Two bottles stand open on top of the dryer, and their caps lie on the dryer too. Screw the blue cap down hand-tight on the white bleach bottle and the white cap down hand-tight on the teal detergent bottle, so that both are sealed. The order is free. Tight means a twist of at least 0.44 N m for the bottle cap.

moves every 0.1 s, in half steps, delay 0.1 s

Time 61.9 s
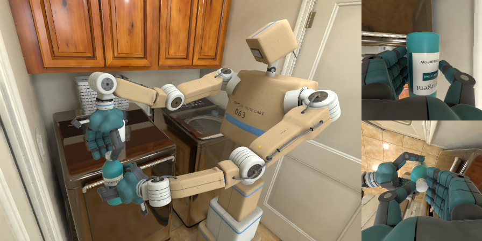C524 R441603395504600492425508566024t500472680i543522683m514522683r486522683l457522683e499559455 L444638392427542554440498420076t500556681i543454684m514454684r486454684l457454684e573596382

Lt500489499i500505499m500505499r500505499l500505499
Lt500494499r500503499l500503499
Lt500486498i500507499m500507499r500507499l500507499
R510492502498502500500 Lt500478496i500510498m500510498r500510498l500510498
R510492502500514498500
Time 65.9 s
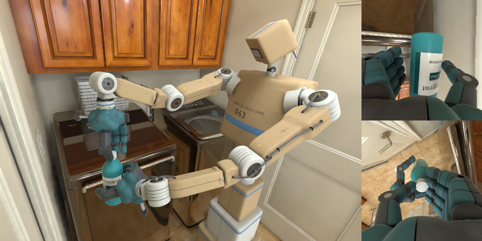C524 R442603395505600492489509599024t500472680i543522683m514523683r486523683l457522683e499560455 L445638392429543556438500421116t500574680i543433684m514433684r486433684l457433684e572594381

Lt500505500
hold
R506492506 Lt500499500
R493490518498502502500
R478486533500506502500
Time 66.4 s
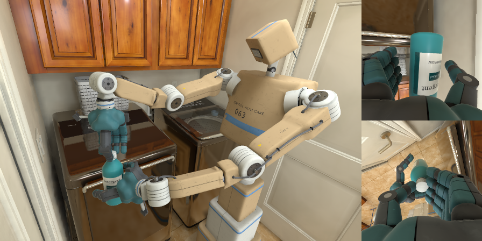C524 R440602397504600492490509599024t500472680i543522683m514523683r486523683l457522683e499561456 L445638392429543556438500421128t500579680i543425684m514425684r486425684l457425684e572594381

R455484558502510504500
R436480581502512506500
R434480595502514506500 L512492505
R437480599502518508500
R445482600502520510500
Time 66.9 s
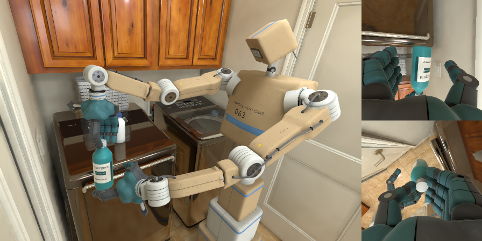C524 R423600417499600494501506600024t500472680i543522683m514522683r486523683l457522683e492555466 L444638392429543556438500421127t500579680i543425684m514425684r486425684l457425684e572595381

R451484604501522512500
R457484606501524512500
R459482608499526512500
R463484610499524512500
R467486613501522512500
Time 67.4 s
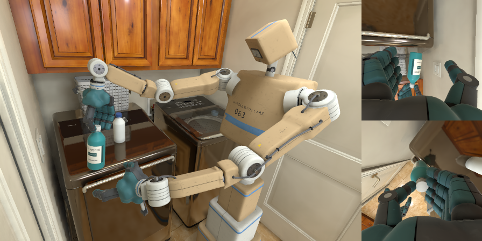C524 R407597449486599496524507597024t500472680i543522683m514522683r486523683l457522683e487561485 L445638392429543556438500421127t500579680i543425684m514425684r486425684l457425684e572595381

R469488613503520512500
R471492611505516512500
R475498601506512508500
R482502587506510506500
R487506563504506506500
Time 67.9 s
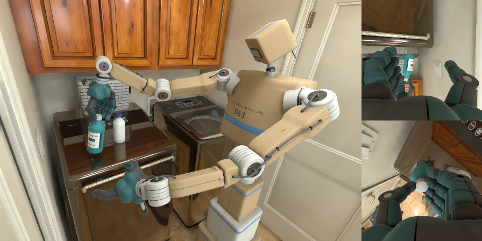C524 R398598477479598503536505593024t500472680i543522683m514523683r486523683l457522683e486564502 L445638392429543556438500421127t500579680i543425684m514425684r486425684l457425684e572595381

R492508540504502504500
R499504518
hold
R508492500500502502500
hold
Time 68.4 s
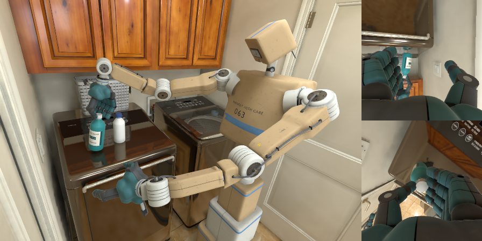C524 R397600480478598504536504593024t500472680i543522683m514523683r486523683l457522683e486564505 L445638392429543556438500421127t500579680i543425684m514425684r486425684l457425684e572595381

hold
R510498502500500502500
R510504502
R512506505
R510506502
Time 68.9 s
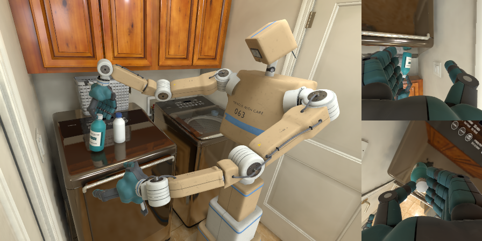C524 R397602481478597504536504593024t500472680i543522683m514523683r486523683l457522683e486566506 L445638392429543556438500421127t500579680i543425684m514425684r486425684l457425684e572595381

R508504500
R506500498
R498498496
R492496492
R491498488
